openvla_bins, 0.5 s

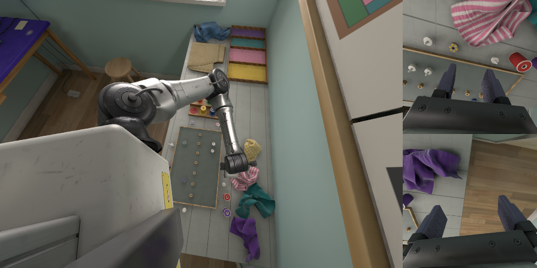R 194 562 495, 0 36 93, 20 91 -36, 94. L 133 176 685, 0 36 93, -6 93 -36, 48. Head 79 69. Camera 814, 0 -36 -93

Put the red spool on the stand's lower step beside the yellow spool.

128 128 128 128 128 128 255 126 218 111 128 128 128 131 128 128
